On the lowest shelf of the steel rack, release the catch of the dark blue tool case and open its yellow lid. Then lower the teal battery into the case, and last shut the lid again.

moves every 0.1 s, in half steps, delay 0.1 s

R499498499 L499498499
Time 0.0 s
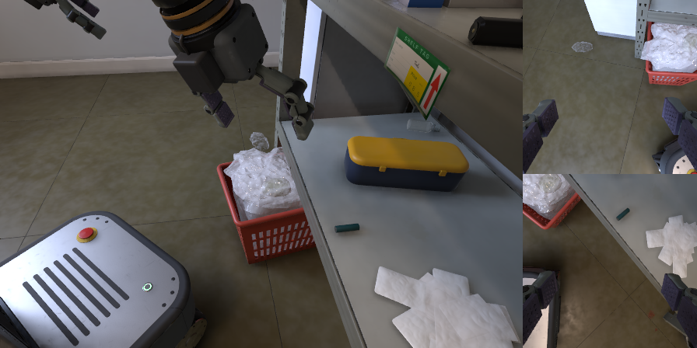C541 R501551334538590521581478446106e501462253 L410550437556573539543514411106e313500367

R499502499e500504500 L499502499
R500512500e499516499 L500512500e500514500
R500526500e496532498 L500526500e500528500
R499540501e489550494 L500540500e500540500
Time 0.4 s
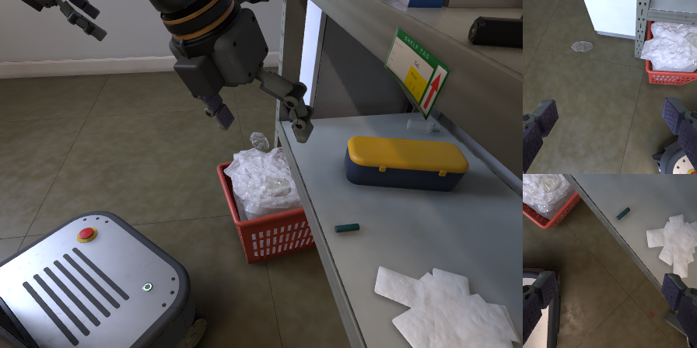C541 R502553333538590521581478446106e501464253 L410553437556573539543514411106e313503367

R499552501e456582475 L500552500e503550495
R497560500e420610461 L499560499e508556491
R499556499e445590474 L499554499e505552493
R499548499e478564490 L499548499e501548499
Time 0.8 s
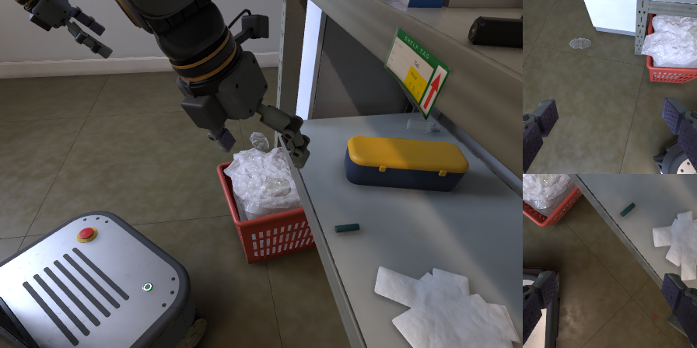C541 R501564333538590521581478446106e491481248 L410563437556573539543514411106e314513366

R500544500e496548498 L499546501e500546500
R499544501e503544500 L500544500e499544501
R499546501e493552498 L500546500e500548500
R497546500e499550499 L499546499e499548501
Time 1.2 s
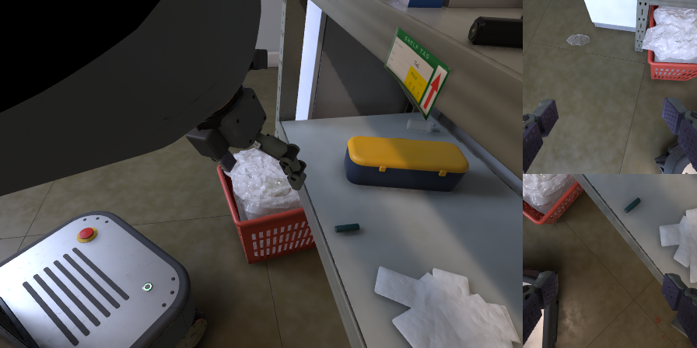C541 R501573334538590521581478446106e491490248 L410572437556573539543514411106e314522366

R499548499e496552498 L500548500e500548500
R499546499e500548500 L500546500e500548500
R500544500e507542502 L500544500e499546501
R500544500e508540503 L499544499e499544501
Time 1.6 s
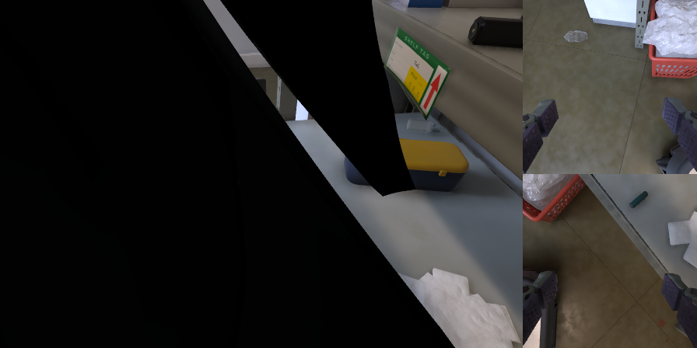C541 R501582333538590521581478446106e490499248 L410581437556573539543514411106e314531366

R500542500e524530509 L499540499e496544504
R499534499e578488540 L500534500e491540511
R499520501e574476539 L500520500e491526511
R499506501e542482524
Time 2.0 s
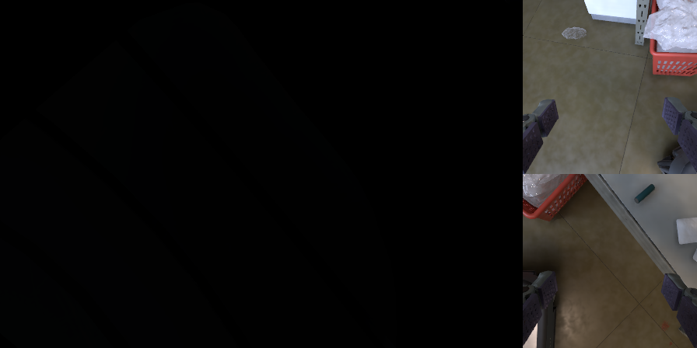C541 R501589334538590521581478446106e500500253 L410588437556573539543514411106e313538367

Re505498503
hold
hold
hold
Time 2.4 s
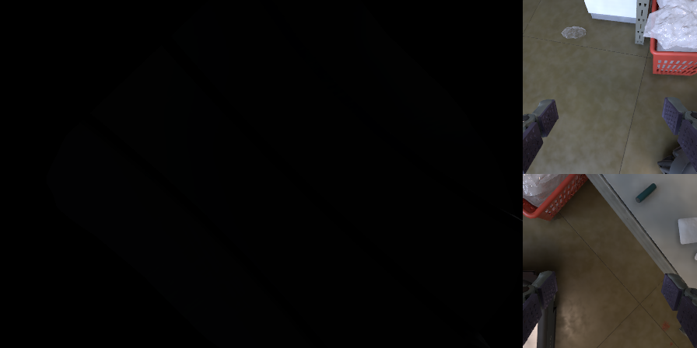C541 R501589334538590521581478446106e501500253 L410588437556573539543514411106e313538367

R512500511503504497500
R520500522504508496500
R524500530506510495500
R524498533506510495500
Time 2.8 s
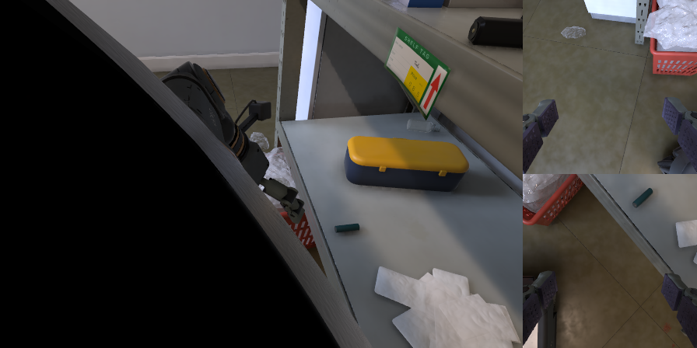C541 R504589337540589521579478442106e484515247 L410588437556573539543514411106e313538367

R525500534507510493500
R530500540509512492500
R549500558511518488500
R565500579514524485500
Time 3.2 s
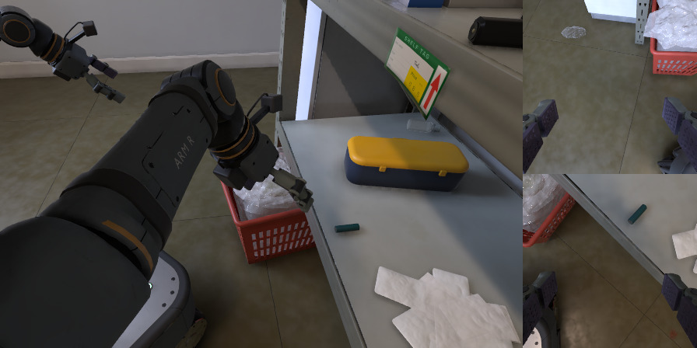C541 R511589345546586522572478435106e463535254 L410588437556573539543514411106e313538367

R574500592516528485500
R574500595518528484500
R575498594518528484500
R575498594517528483500
